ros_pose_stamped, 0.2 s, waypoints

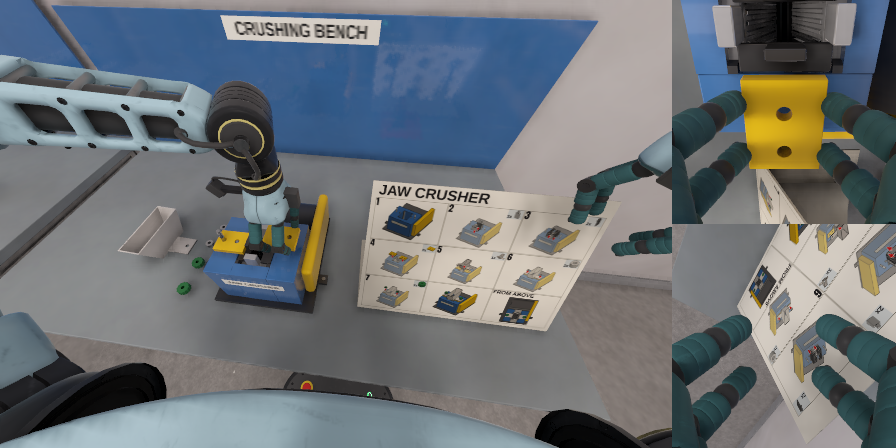R 331 -332 314, 0 -1 -100, 87 49 0, 36, tips 19 -26 131, 19 26 131, -19 26 131, -19 -26 131. L 358 132 194, 0 0 -100, 100 -5 0, 42, tips 18 29 130, 19 -29 131, -19 -29 130, -19 29 131. Camera 127 6 545, 60 5 -80, 9 -100 0
right_pose: {position: {x: 0.3314, y: -0.3325, z: 0.3141}, orientation: {x: 0.503, y: 0.864, z: -0.003, w: 0.002}}
right_gripper: {position: 0.0365}
right_thumb: {thumb_x: 0.0185, thumb_y: -0.0262, thumb_z: 0.1308}
right_index: {index_x: 0.0186, index_y: 0.0264, index_z: 0.1311}
right_middle: {middle_x: -0.0186, middle_y: 0.0262, middle_z: 0.1311}
right_ring: {ring_x: -0.0186, ring_y: -0.0264, ring_z: 0.1311}
left_pose: {position: {x: 0.3583, y: 0.1318, z: 0.1937}, orientation: {x: -0.726, y: -0.688, z: -0.001, w: 0.001}}
left_gripper: {position: 0.0421}
left_thumb: {thumb_x: 0.0181, thumb_y: 0.0290, thumb_z: 0.1302}
left_index: {index_x: 0.0186, index_y: -0.0293, index_z: 0.1305}
left_middle: {middle_x: -0.0186, middle_y: -0.0288, middle_z: 0.1305}
left_ring: {ring_x: -0.0186, ring_y: 0.0294, ring_z: 0.1306}

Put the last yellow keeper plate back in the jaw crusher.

right_pose: {position: {x: 0.3315, y: -0.3324, z: 0.3141}, orientation: {x: 0.503, y: 0.864, z: -0.004, w: 0.002}}
right_gripper: {position: 0.0368}
right_thumb: {thumb_x: 0.0185, thumb_y: -0.0262, thumb_z: 0.1316}
right_index: {index_x: 0.0186, index_y: 0.0263, index_z: 0.1311}
right_middle: {middle_x: -0.0186, middle_y: 0.0264, middle_z: 0.1312}
right_ring: {ring_x: -0.0186, ring_y: -0.0258, ring_z: 0.1312}
left_pose: {position: {x: 0.3583, y: 0.1311, z: 0.1888}, orientation: {x: -0.726, y: -0.687, z: -0.001, w: 0.001}}
left_gripper: {position: 0.0275}
left_thumb: {thumb_x: 0.0181, thumb_y: 0.0169, thumb_z: 0.1276}
left_index: {index_x: 0.0186, index_y: -0.0090, index_z: 0.1249}
left_middle: {middle_x: -0.0186, middle_y: -0.0082, middle_z: 0.1247}
left_ring: {ring_x: -0.0186, ring_y: 0.0082, ring_z: 0.1249}
